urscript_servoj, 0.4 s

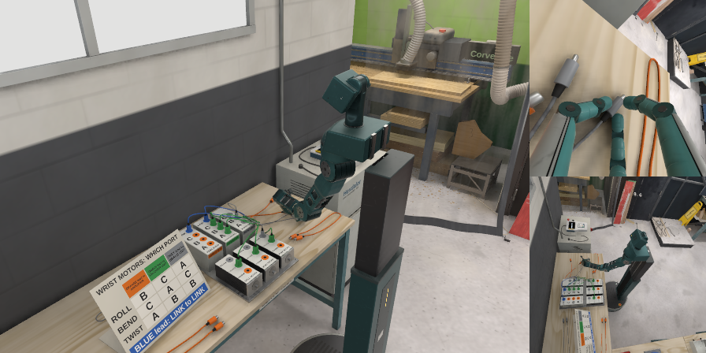R joints 24 25 56 -38 -54 165, 439 -333 23, -43 -61 -67, -90 29 32, 20, tips 0 -18 152, 16 9 153, -16 9 152. Torso joints 752. Base. Camera -559 1183 1252, 56 -67 -48, -78 -63 -2
servoj([0.4128, 0.4400, 0.9856, -0.6559, -0.9439, 2.8881])
rq_move(220)
set_thumb([0.000, -0.018, 0.152])
set_index([0.016, 0.009, 0.153])
set_middle([-0.016, 0.009, 0.152])
set_torso([0.752])
set_base([0.000, 0.000, 0.0000])

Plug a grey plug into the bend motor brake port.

servoj([0.4098, 0.4426, 0.9734, -0.6612, -0.9377, 2.8983])
set_thumb([0.000, -0.019, 0.152])
set_middle([-0.016, 0.009, 0.153])
